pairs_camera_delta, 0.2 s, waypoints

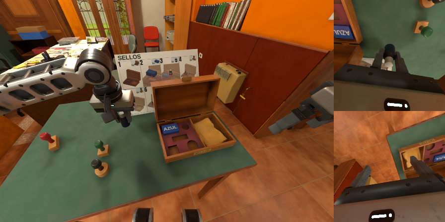R 335 38 289, -4 57 82, -99 11 -12, 110. L -159 29 412, -1 60 80, -100 4 -4, 31. Base. Camera 427, 0 -73 -68

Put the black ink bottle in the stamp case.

R: position x=+0 y=+0 z=+1 | L: position x=+39 y=+10 z=-12 rotation rx=+0.0 ry=-3.3 rz=-3.1 grip=-3 | base forward=+0 left=+0 turn_left=+0.0
